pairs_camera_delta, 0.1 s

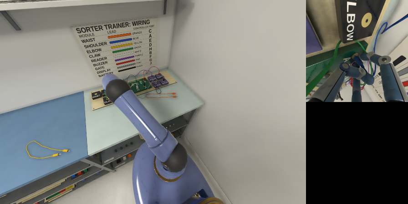R -262 -150 921, 8 -5 100, 1 -100 -5, 28, tips 0 28 101, 17 8 143, -17 8 145. Base. Camera 654, 0 -64 -77

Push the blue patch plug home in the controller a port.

position x=+0 y=+0 z=+0 grip=+1 thumb thumb_x=+0 thumb_y=+0 thumb_z=+1 index index_x=+0 index_y=+1 index_z=+3 middle middle_x=+0 middle_y=+1 middle_z=+1 | base forward=+0 left=+0 turn_left=+0.0
